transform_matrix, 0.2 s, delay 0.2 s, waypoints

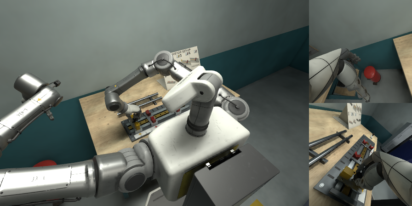R 479 92 92, 0 0 -100, 8 -100 0, 13, tips 16 35 134, 27 66 136, 6 63 134, -11 47 60. L 526 513 299, 0 0 -100, -82 -57 0, 104, tips 9 10 133, 25 -112 135, 7 -113 135, -11 -113 131. Base. Camera -172 264 815, 67 -33 -66, -44 -90 -1
right matrix: 0.997 0.079 -0.002 0.479 0.079 -0.997 -0.001 0.092 -0.002 0.001 -1.000 0.092; gripper: 0.013; thumb: 0.016 0.035 0.134; index: 0.027 0.066 0.136; middle: 0.006 0.063 0.134; ring: -0.011 0.047 0.060
left matrix: 0.572 -0.820 0.002 0.526 -0.820 -0.572 0.001 0.513 0.001 -0.002 -1.000 0.299; gripper: 0.104; thumb: 0.009 0.010 0.133; index: 0.025 -0.112 0.135; middle: 0.007 -0.113 0.135; ring: -0.011 -0.113 0.131
base: 0.000 0.000 0.000

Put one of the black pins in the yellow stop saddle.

right matrix: 0.997 0.079 -0.001 0.479 0.079 -0.997 -0.001 0.092 -0.001 0.001 -1.000 0.087; gripper: 0.000; thumb: 0.015 0.051 0.129; index: 0.024 0.052 0.131; middle: 0.006 0.061 0.133; ring: -0.011 0.046 0.060
left matrix: 0.571 -0.821 -0.002 0.526 -0.821 -0.571 0.000 0.513 -0.001 0.002 -1.000 0.299
base: 0.000 0.001 -0.001
